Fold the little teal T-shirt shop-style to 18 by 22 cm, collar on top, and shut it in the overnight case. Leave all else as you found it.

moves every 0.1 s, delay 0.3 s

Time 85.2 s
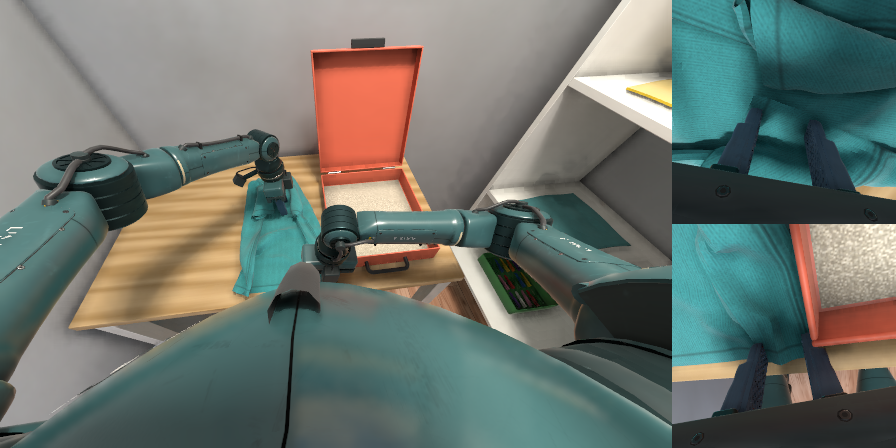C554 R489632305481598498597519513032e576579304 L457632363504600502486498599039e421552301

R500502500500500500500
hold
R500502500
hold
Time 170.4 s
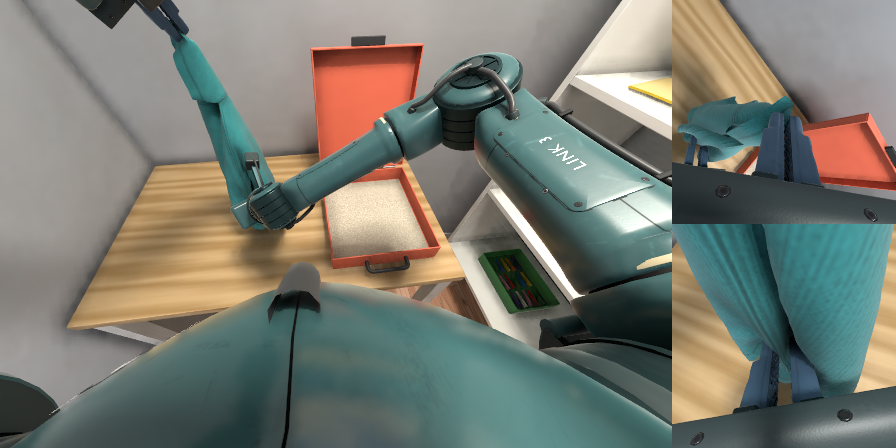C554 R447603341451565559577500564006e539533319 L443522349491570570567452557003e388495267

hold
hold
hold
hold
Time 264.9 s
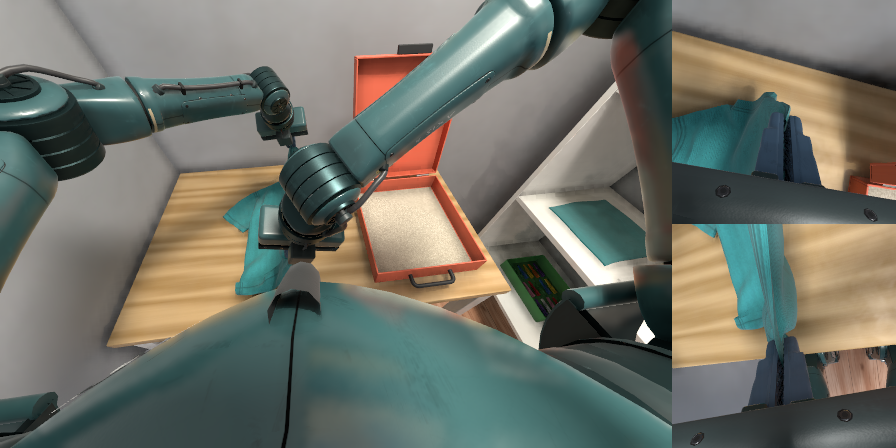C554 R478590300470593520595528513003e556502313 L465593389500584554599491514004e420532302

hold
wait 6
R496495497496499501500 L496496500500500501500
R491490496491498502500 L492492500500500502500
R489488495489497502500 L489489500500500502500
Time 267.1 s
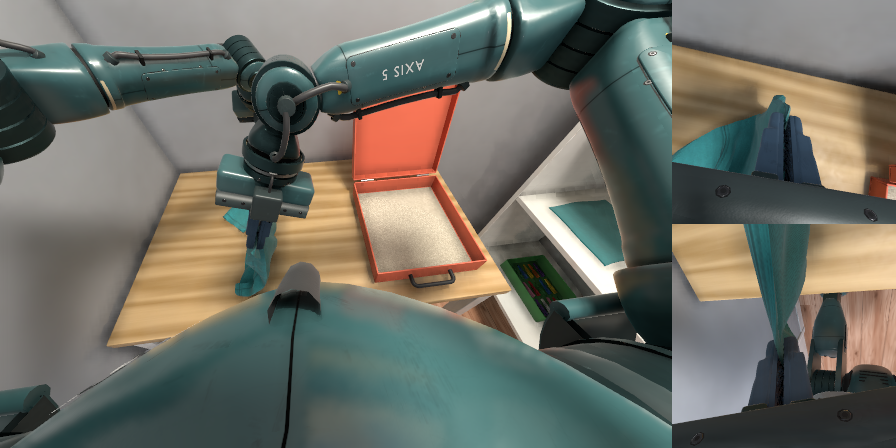C554 R466575295464589473591540512003e559515318 L453581387492585553599501513004e414524299

hold
hold
L500500501
hold
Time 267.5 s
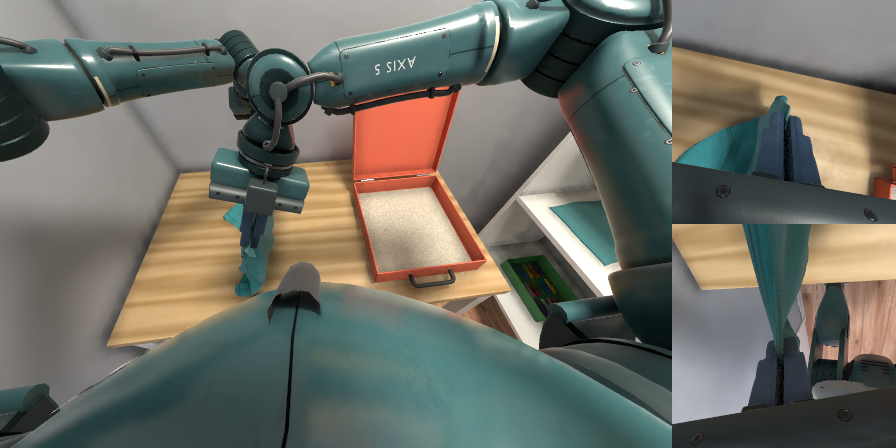C554 R465574294465588470591540512003e558516318 L453580387491585553599502513004e414523299

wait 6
R496508499501501500500 L499501500
R492515499 L497502500
R491519500502501500500 L497504500
R493519501 L498505500
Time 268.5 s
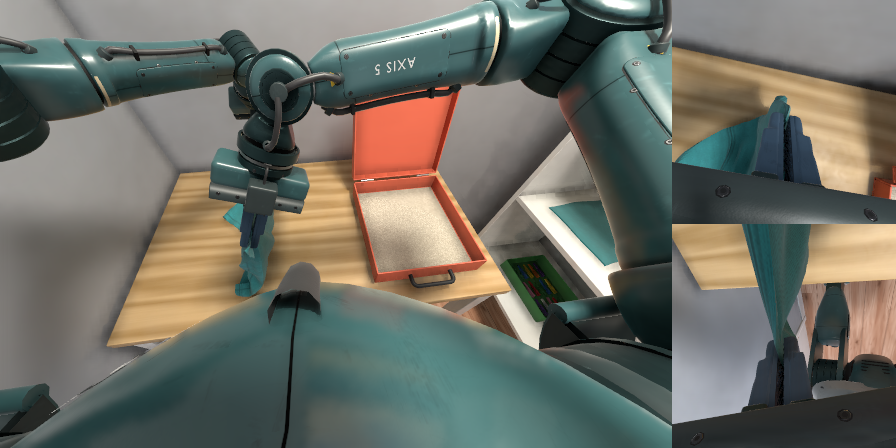C554 R465574294464588470591541512003e558516318 L453580387491585553599502513004e414523299

R496519500502501500500 L499505500
R498519500502501500500 L500505500
R501519500502501500500 L501506499
R505521501502501499500 L503507499500500499500
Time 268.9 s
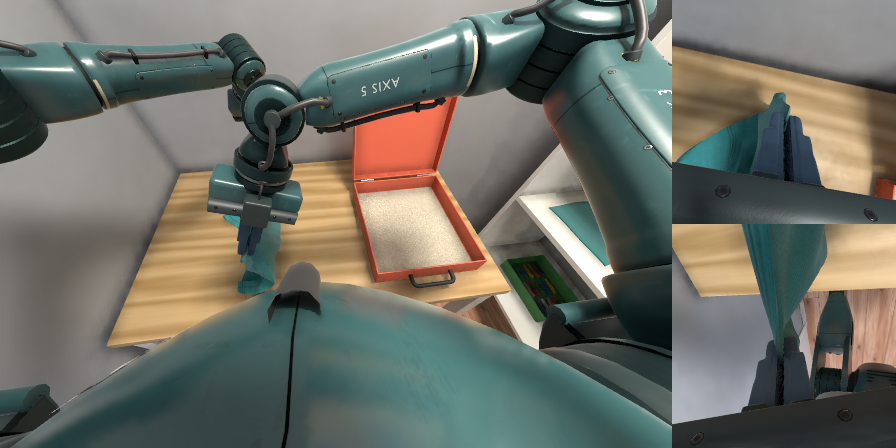C554 R461582294464589472591540512003e554519319 L452582387491585553599502513004e413524299

R510523502503501497500 L505509499500500498500
R515524503503501495500 L508510500500500497500
R520525502503501494500 L512511499500500497500
R525525502504501493500 L514511499501500496500
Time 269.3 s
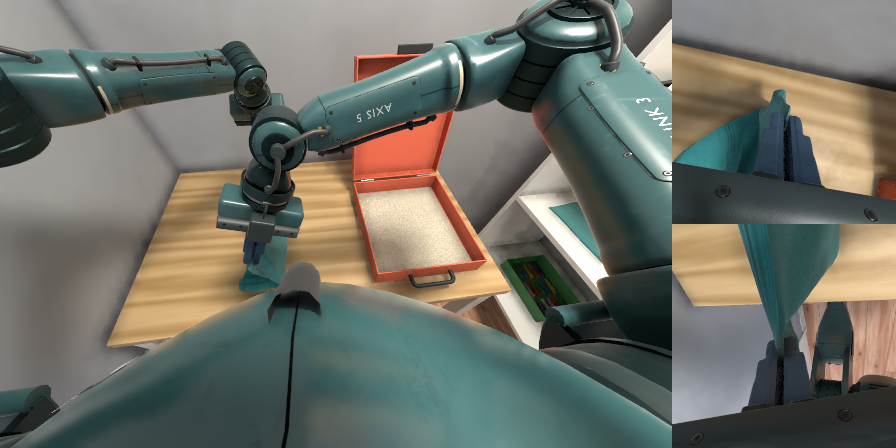C554 R462590295465590475591539512003e553521319 L452585387492585553599501513004e413526299

R528524502504501492500e504495499 L515512499501500495500
R528524503504501492500e504495499 L515513499500500495500
R529524503504501491500 L516513499500500495500
R531524504505500490500 L516513499501500495500
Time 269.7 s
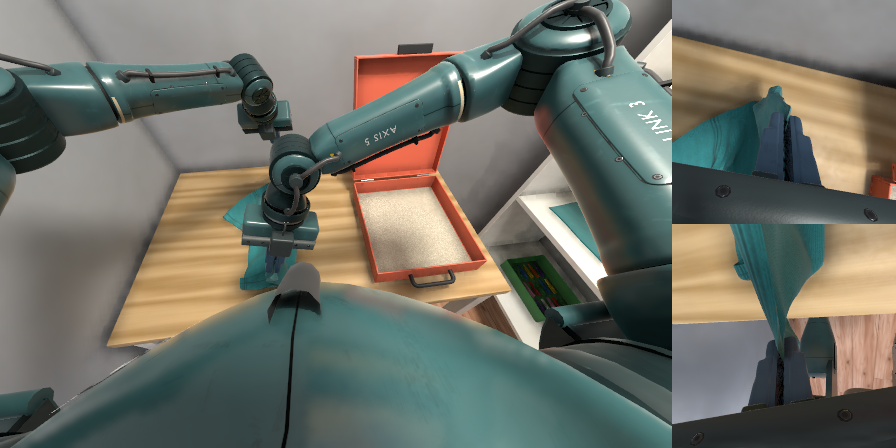C554 R471601296473594480595530512003e555521319 L457589386496585553599496513004e414529300

R531523504505500490500 L516512499501500495500
R530523504505500491500 L516511499500500495500
R529523503504501491500 L515511500500500496500e508505503
R528521502504501492500 L513510500500500496500
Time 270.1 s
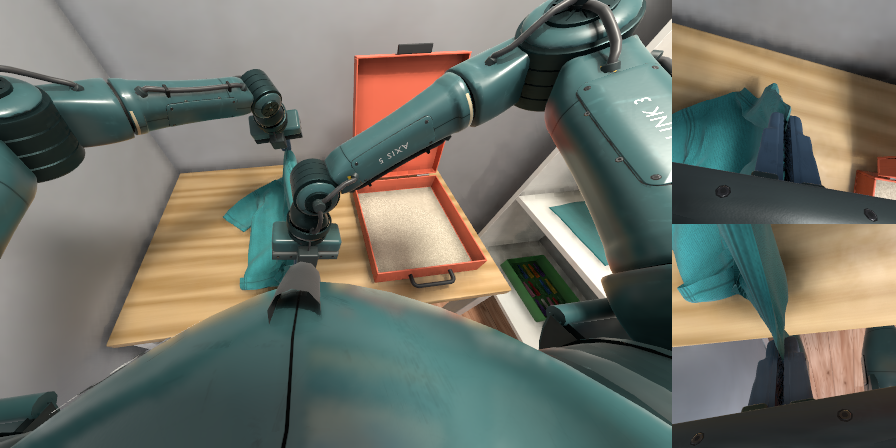C554 R484610297485598487598517513003e556520319 L464595386502584554598489514004e416532301

R524519501504500493500 L511508500
R521517502504500494500 L510506500500500497500
R517515504504500495500 L508505500
R515514506504500495500 L506505500500500498500
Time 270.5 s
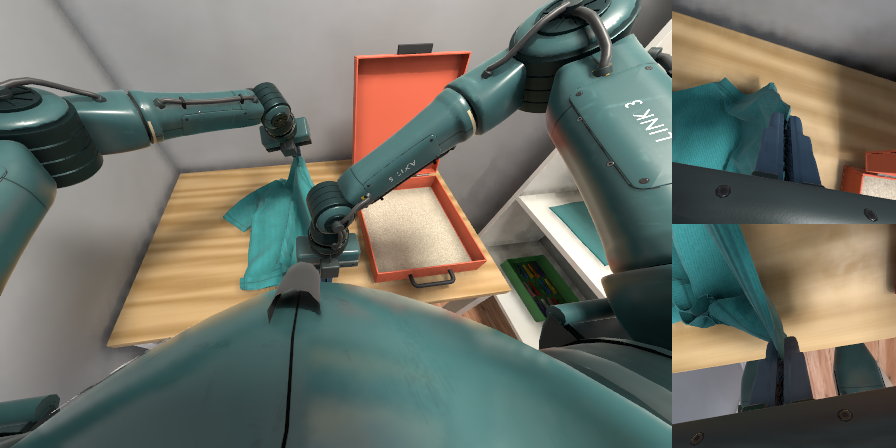C554 R497620299497600494599504513003e556521319 L470599386507584553598483514004e419535302

R513513509504500496500e500508501 L506504500500500498500
R512512512504500496500e507514502 L505504500500500498500
R511512515504500497500e511519502 L505504499
R510511518505500497500e513517502 L505503499500500499500
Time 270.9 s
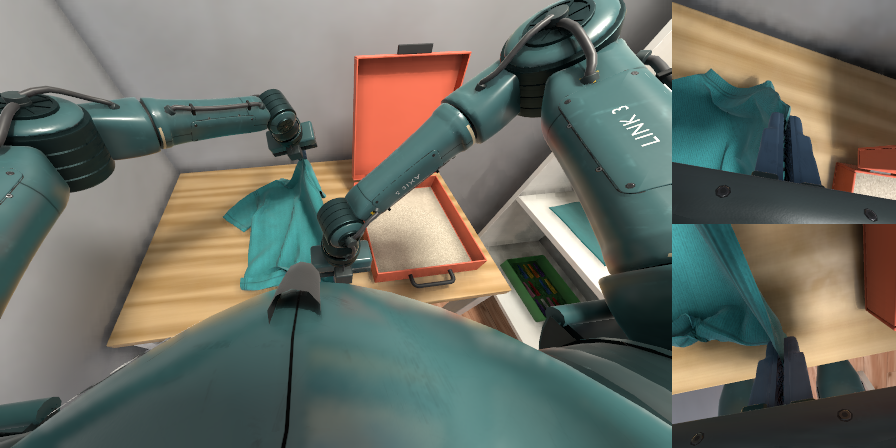C554 R503626301504600499599496513003e555523320 L473601385510584553597480514004e420536302

R509510518505499497500e508513501 L504502499
R507508517504499497500e507510501 L502502500499500499500
R504505511e504509500
hold
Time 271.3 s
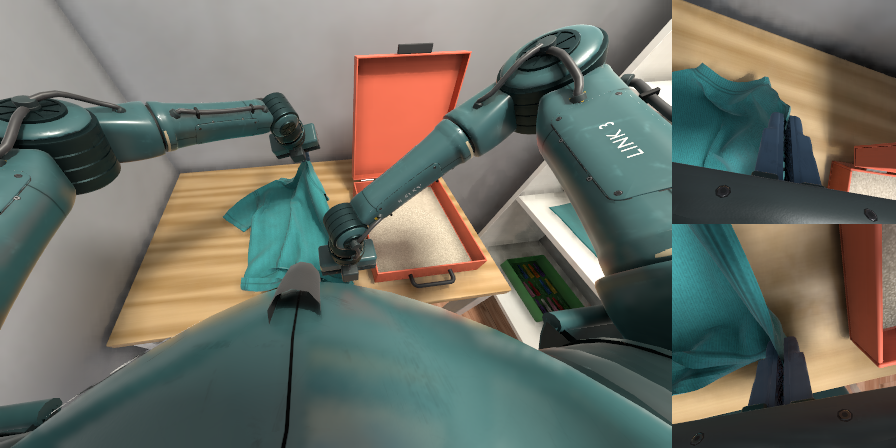C554 R507630307508600505599492513003e560530320 L475603385511584553597478514004e421537303

hold
hold
hold
hold
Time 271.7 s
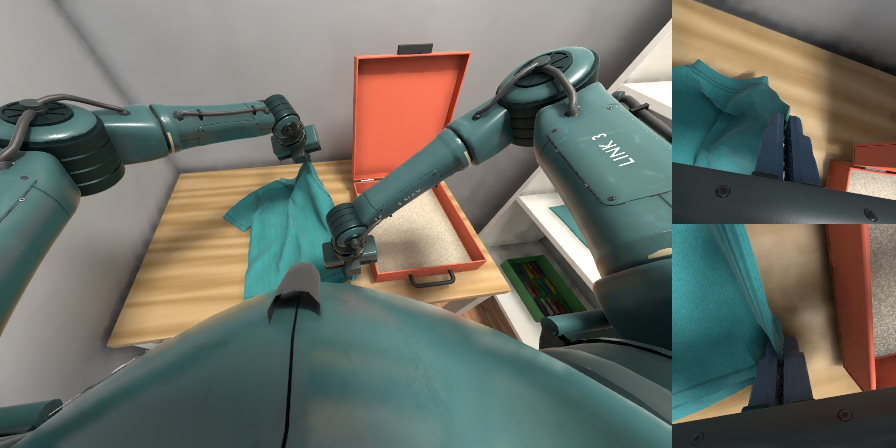C554 R508632311510599507599489513003e561532320 L476603385512584552597478514004e421538303

hold
hold
L501500500
hold
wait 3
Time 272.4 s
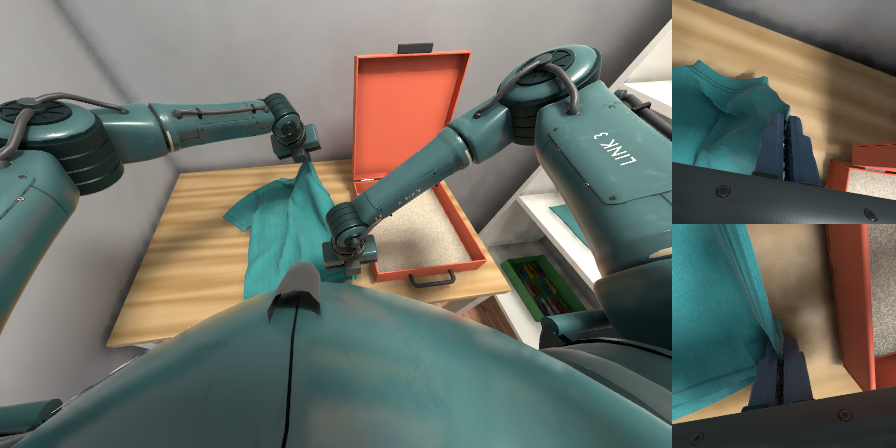C554 R508632311510599507599489513003e561532321 L476603385512584552597478514004e421538303

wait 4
R498490495499500501500 L501497501
R495479491497501503500 L502495502
R493472489496501503500 L503493502500500501500
R493473489496500503500 L503493502500500502500
R493474489496500503500 L502494502
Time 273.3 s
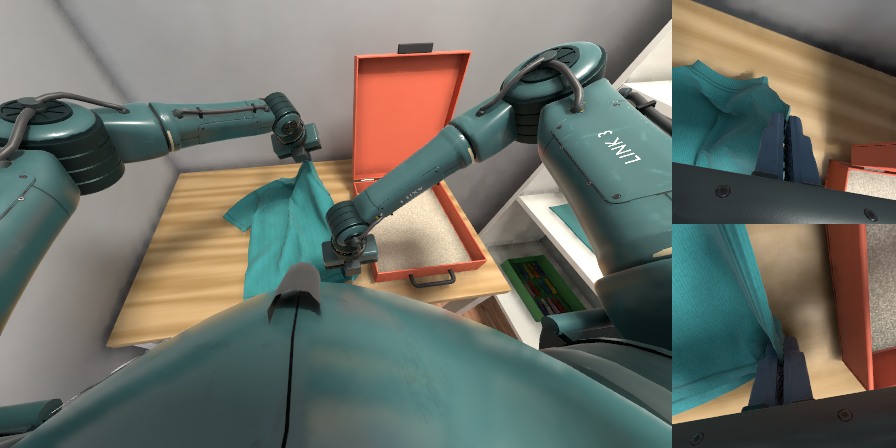C554 R507628309508600506599492513003e562530320 L476602386512584552597478514004e422537303

R492475489496500503500 L502494502501500501500
R491475490496500503500e503485497 L502494501501500501500
R491475491496500503500 L501494501
R491476493496500503500 L501495501500500501500
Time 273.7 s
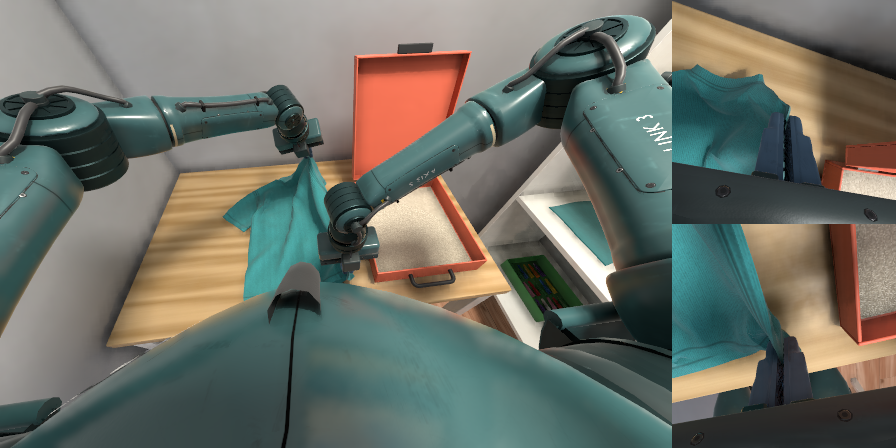C554 R504615304503600499599497513003e565524319 L477599387510584553597480514004e423536303

R490476494495500503500 L501495502500500502500
R490476494495500503500 L501495501
R490476493496500503500 L500495501500500501500
R490476494496500503500 L500496501500500501500
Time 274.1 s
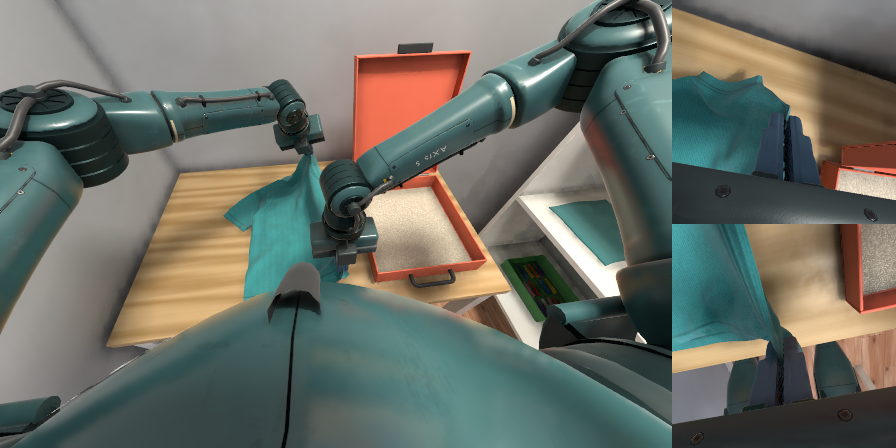C554 R500605301499600493599502513003e567519318 L478597387508584553597482513004e425535303

R490476494496500503500 L501496502
R490476495496500503500 L501496501500500501500
R490478496496499503500 L501496501500500501500
R494486498497500502500
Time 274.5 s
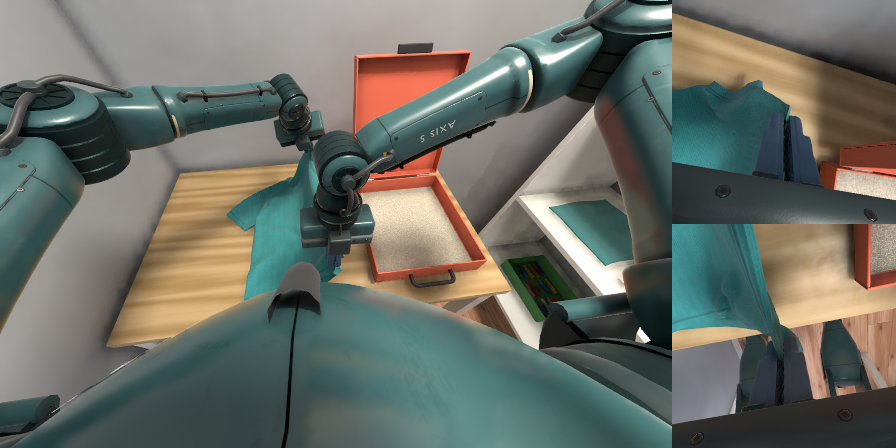C554 R496596299495599488599507513003e569516317 L478595387507585553598483514004e426534304

R498495499
hold
hold
hold
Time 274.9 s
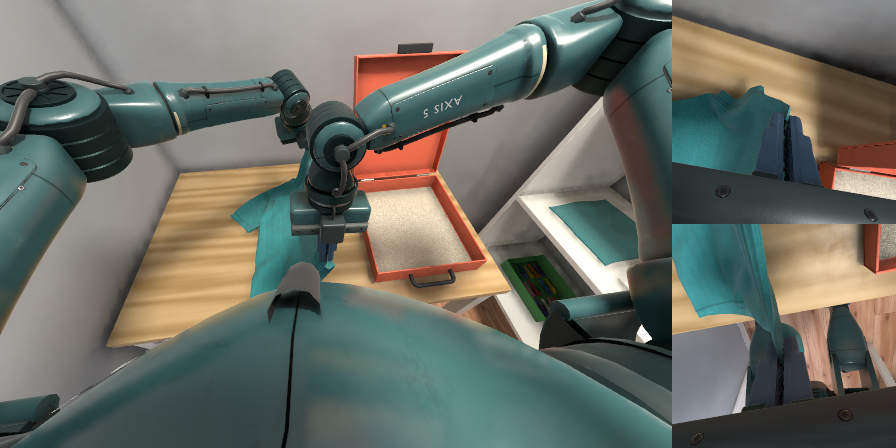C554 R494590298492598484599510513003e569515316 L478594388507585553598484513004e426533304

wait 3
R506506501500500502500 L507505501
R513513502501500504500 L513510501500500498500
R517516502501500505500 L518514501500500497500
R515515501501500505500 L517513502500500497500
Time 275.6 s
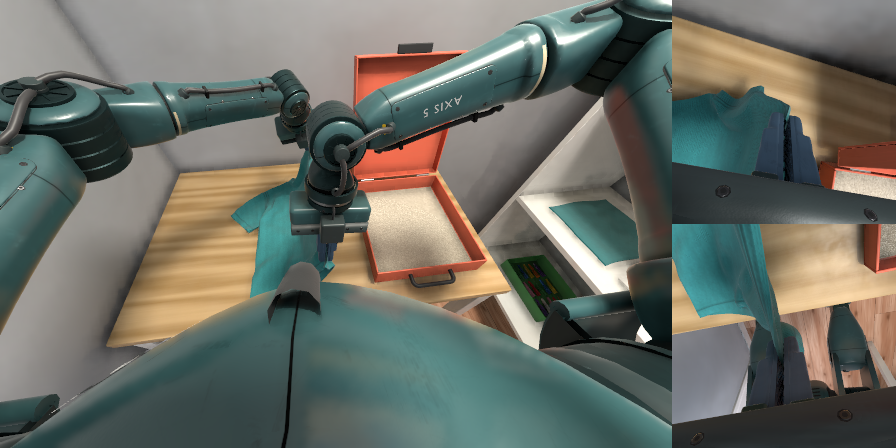C554 R494591298491598484599511513003e570516317 L479595388507585553598484514004e427534304

R513514501501500504500 L515512502500500498500
R512514501501500504500 L513511501500500498500e513505502
R510513501501500504500 L511511501500500498500
R509513500501500504500e513506496 L509511501500500498500
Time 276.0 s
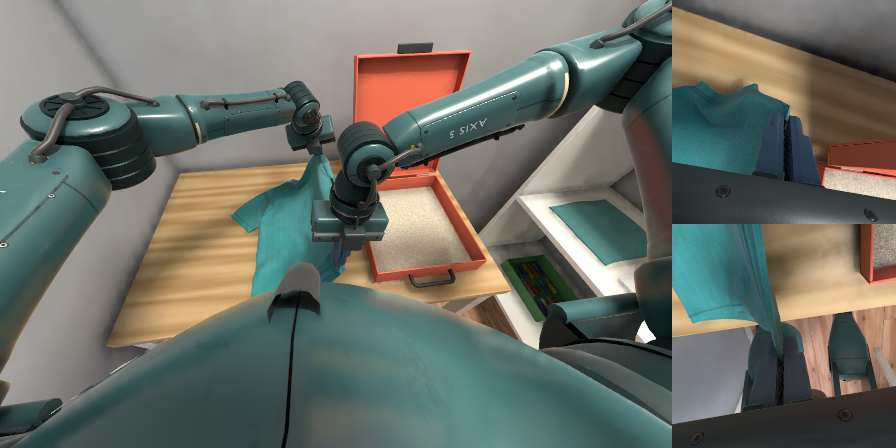C554 R501598299484598486598518513003e580520315 L486601388510585552597480514004e432538305

R507512500501501503500 L508512500
R506511500501501503500 L505512500
R503507500 L503508501
L501503501
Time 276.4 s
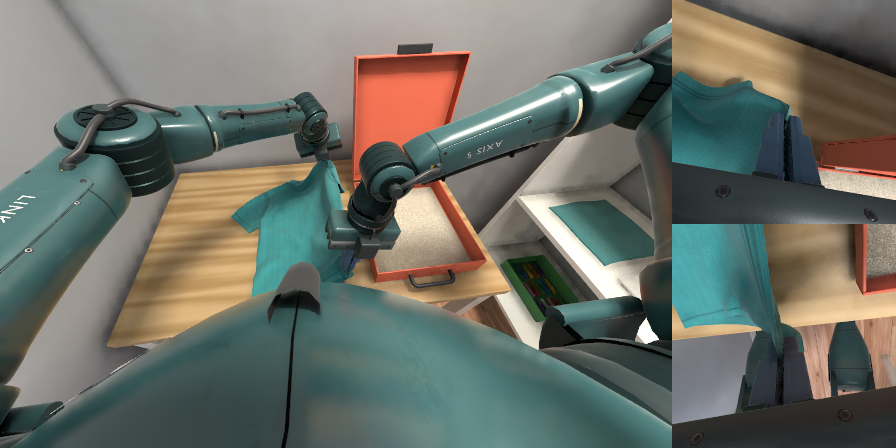C554 R505604299479597487597523513003e585524313 L490606389512585552597478514004e436541305

hold
hold
hold
hold
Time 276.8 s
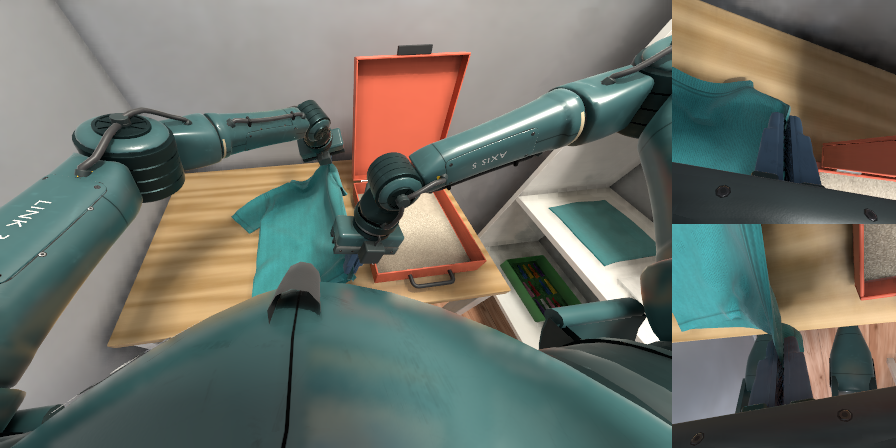C554 R505606299478597488596524512003e587525313 L490608389512584552597478514004e437542305

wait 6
R495501499500500501500 L493501499
R489503498500500502500 L487503498500500501500
R486504497 L483504499
R487505498501500502500 L484505499500500502500
R489505499501500502500 L484506498499500502500
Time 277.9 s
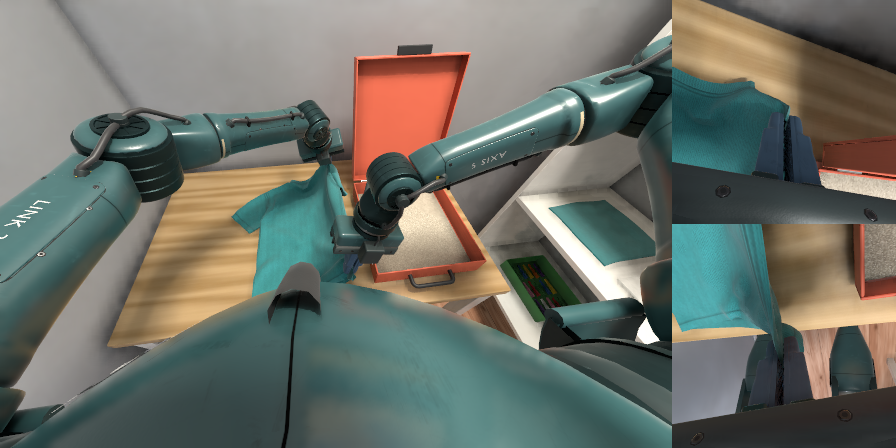C554 R504606299477597488596525512003e585526314 L489608388512584552597478514004e435542305

R489505499501500502500 L485506498
R488506498 L485507498499500501500
R488506498500500502500 L485507498
R489507498501501502500 L485507498500500502500
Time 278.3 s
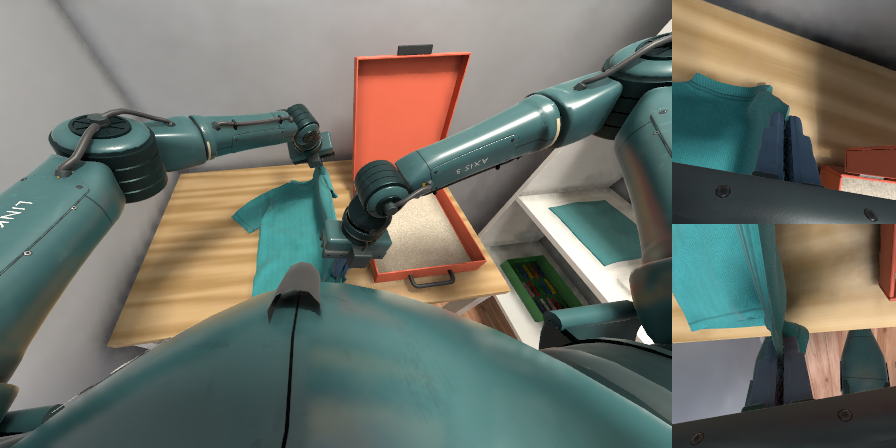C554 R498608298474596489595527513003e581528316 L481610387510585551597481514004e430543304

R490507498 L485507500500500502500
R490507498501500501500 L487508500499500502500
R489506499501500502500e490502503 L486508500
R490506499 L487509499499500502500
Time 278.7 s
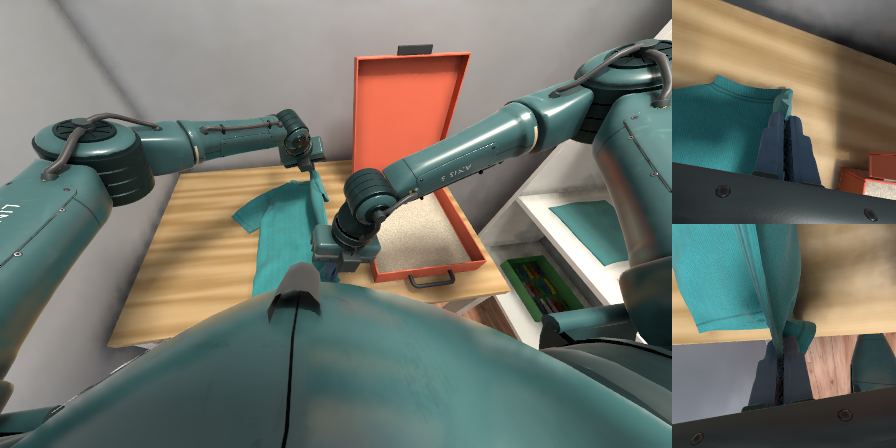C554 R493611297472596490595529512003e576530318 L475613387508586551598483514004e426544303

R490506499501501501500 L487510498e495500499
R490506499501501502500 L488510498500500502500e496499499
R491507499 L488511498
R491508498501500501500 L489512498499500501500
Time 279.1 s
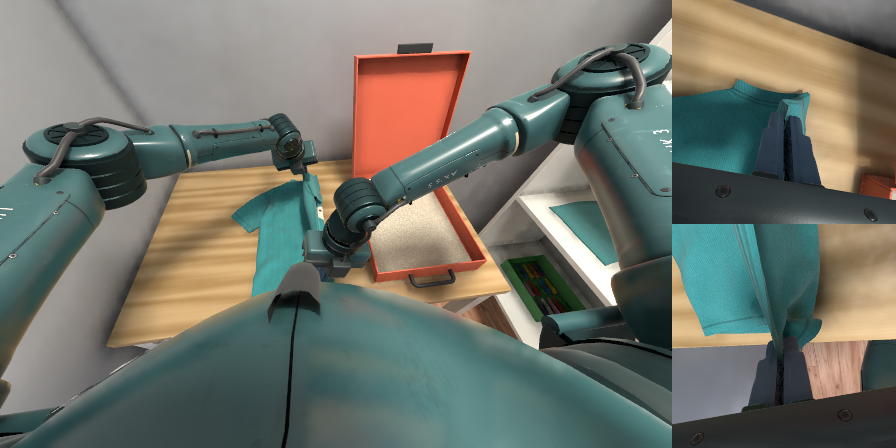C554 R489613297471595491594530512003e572531319 L471616386506587550598485514004e424544303

R491507499501500501500 L489512499499500502500
R495505499501500501500 L493507499
hold
hold
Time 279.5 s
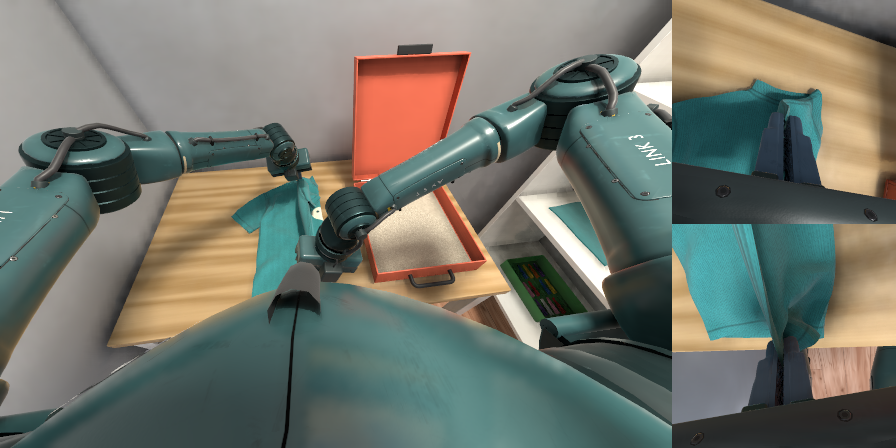C554 R485616296469595493594532512003e568534320 L466621385505587549598487514004e422546302

L500500501
hold
hold
hold
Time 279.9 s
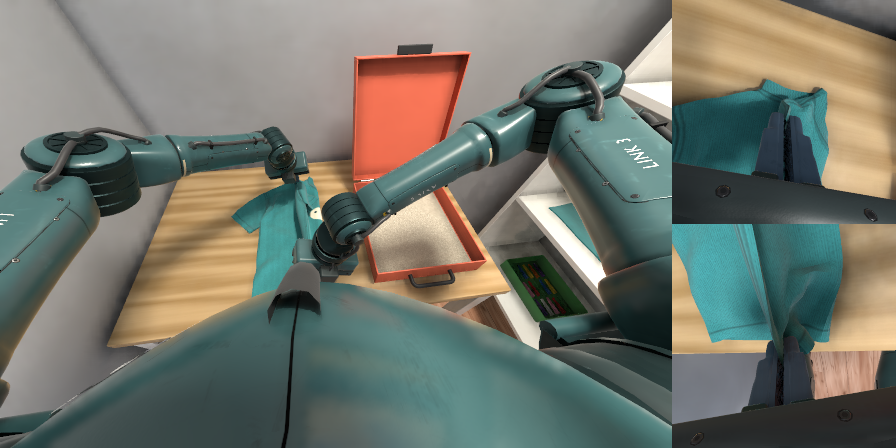C554 R485617296468595493594532512003e568535320 L464622385504587549598488514004e422546302

R502492500500500499500 L503491501501500499500
R504484501499500499500 L506482502
R505481501499500499500 L508478502501500498500
R507482501499500498500 L509480502501500498500
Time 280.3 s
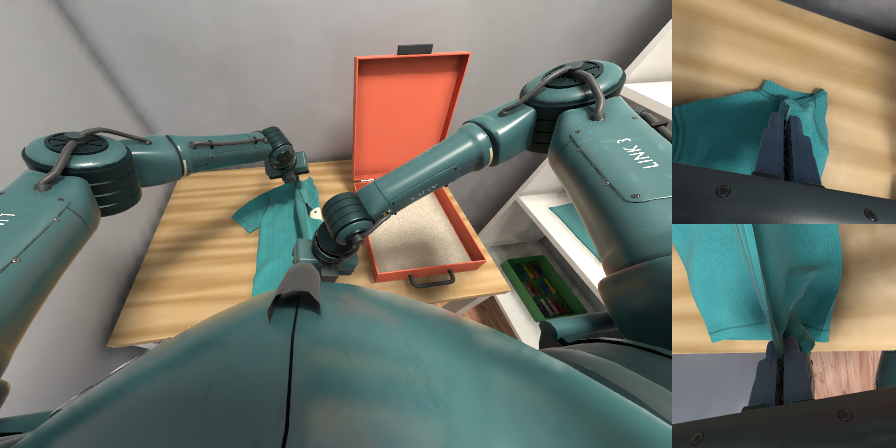C554 R485615296469595493594532512003e568534320 L465620385504587549598487514004e422546302

R508485501499499498500 L510482502501500498500
R508487500499499499500 L511484502
R509491500499500499500 L513488501501500499500
R509494501499500499500 L514491502501500498500
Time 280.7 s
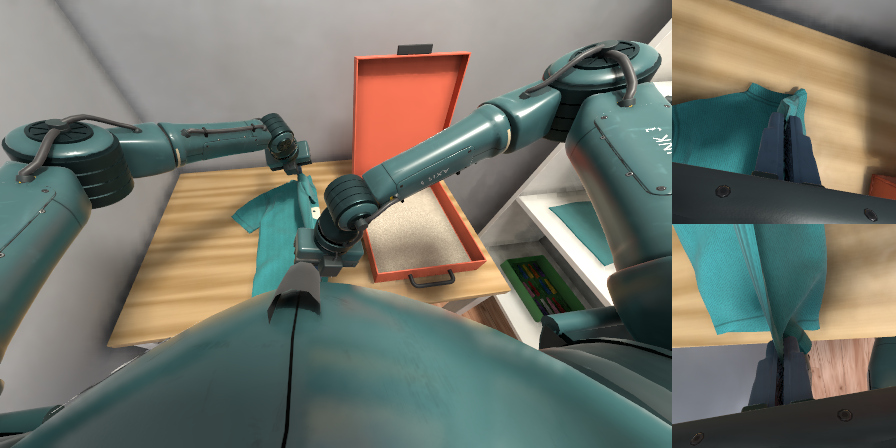C554 R488609297471595492595530512003e571529319 L469612386506586550598485514004e421542302

R510497501 L514494502501500498500
R511499501499500499500 L515496502501500498500
R514500501e511496495 L517497502501500498500
R515500501 L518498503501500497500e513499503
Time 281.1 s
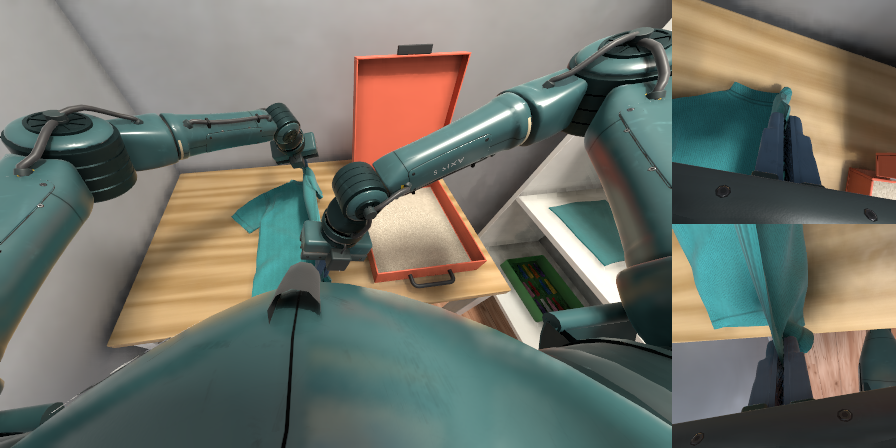C554 R492606297472596490595529512003e575527317 L475608387508585551598482513004e424541303

R516500501500499499500 L519498503e513499501
R516500501499499499500 L518497503501500498500e515500503
R516500502 L518499502501500497500
R515500502 L517498503501500497500
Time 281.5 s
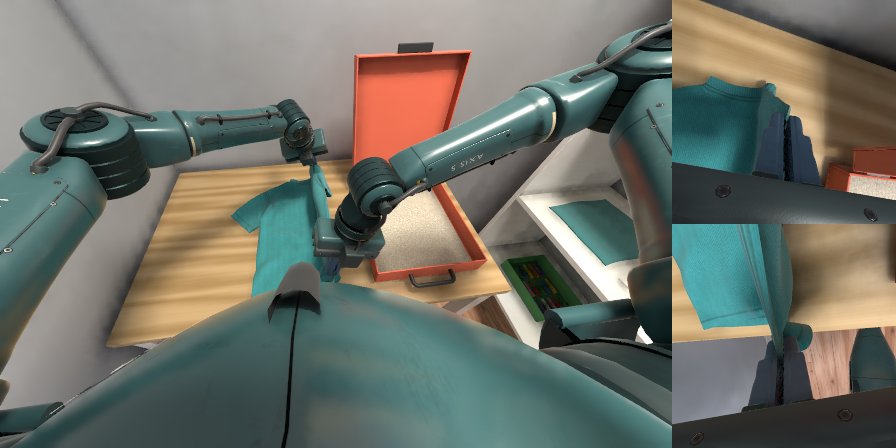C554 R497605298473596490595528512003e581525315 L481607388511585552597479513004e429540304

R513501502 L514500503500500498500
R511501502 L512500503500500497500
R510502501 L510502502501500497500
R508504501 L509506501501500497500
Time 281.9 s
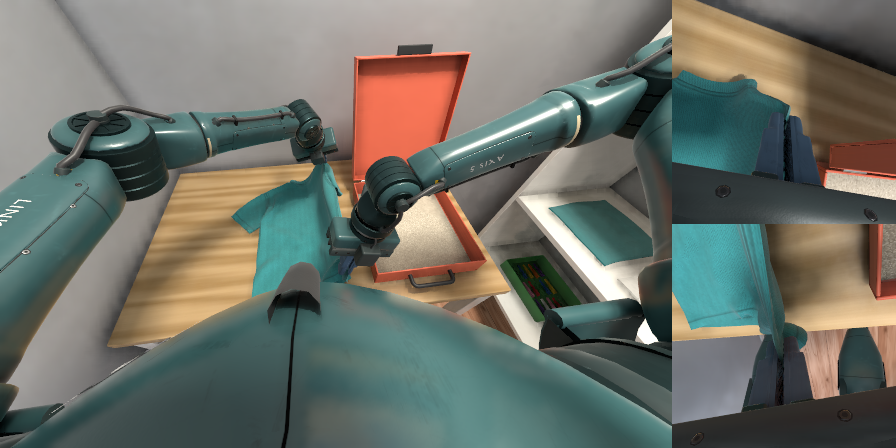C554 R503606299473596489595528512003e587526313 L488606389514584552596476513004e434542305

R507508501 L507510502501500497500
R507512501 L504513502501500497500
R506514501 L504516501501500497500
R505513501 L503517501501500497500
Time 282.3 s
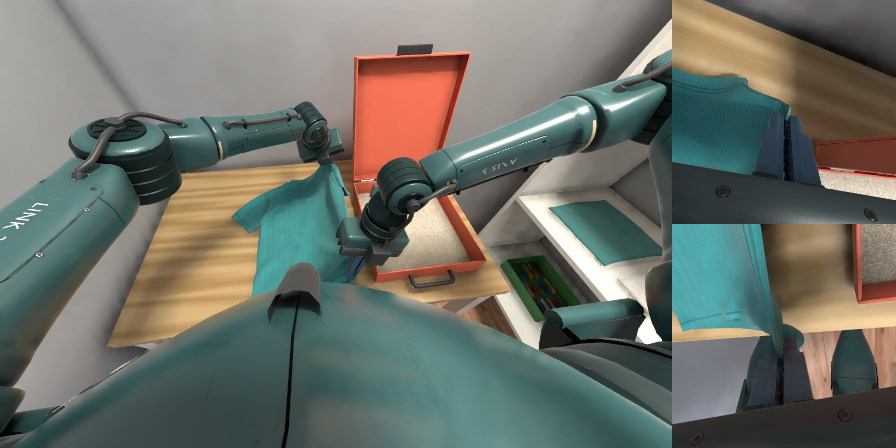C554 R507608299474596489595528513003e591527311 L492609389518583553595472513004e436545305

R503509501 L502512500
L501504500500500499500
hold
hold
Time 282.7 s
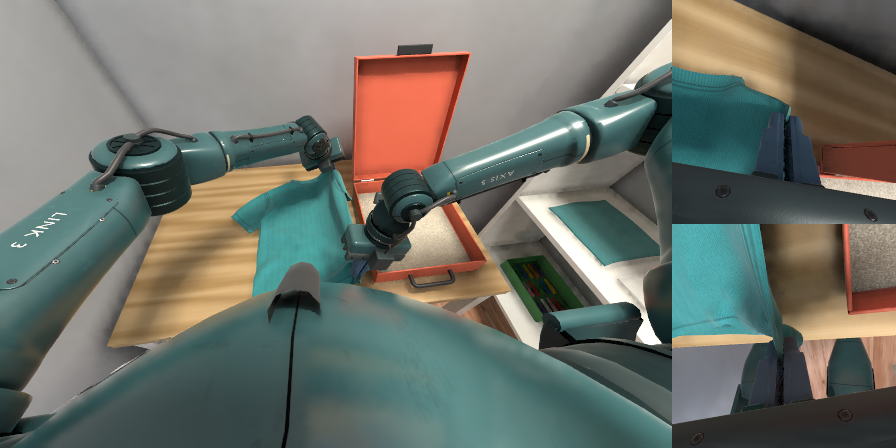C554 R509613300474596489595528513003e592530311 L493615389521582554594468513004e437549304

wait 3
R501503500 L501505501500500499500
R503506500501500500500 L502509501500500497500
R503507500 L503512500500500497500
R501506500 L502510500500500497500
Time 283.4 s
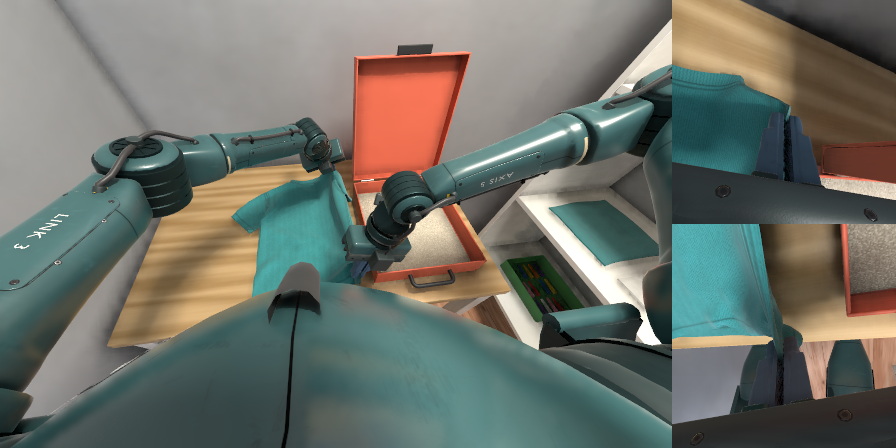C554 R509613300474596489595528513003e592530311 L493615390521582554594468513004e437549304

R500506500 L501510500
R500505499501501500500 L499510500499500498500
R500504499 L499510500
R499504499501500500500 L497509500
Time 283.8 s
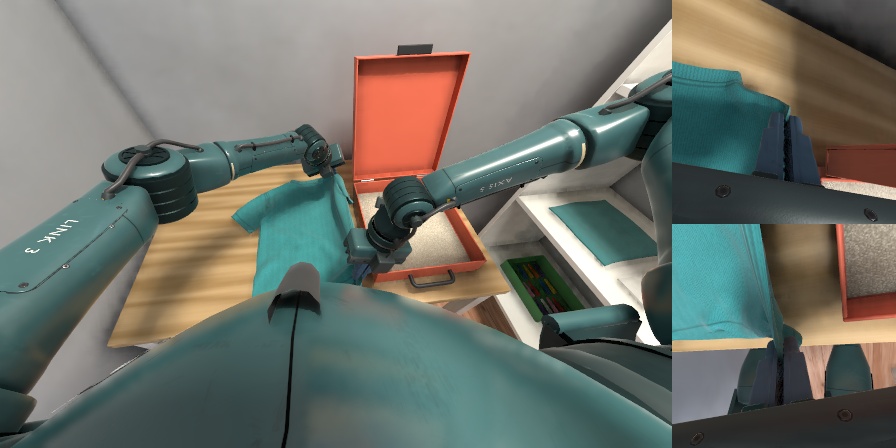C554 R510616300474596490595528513003e592532311 L494620390525581553592464513004e438553303

R497505499 L494508499500500499500
R495505499 L491508499
R493504499501500500500 L490508499500500499500
R492503499 L489507499
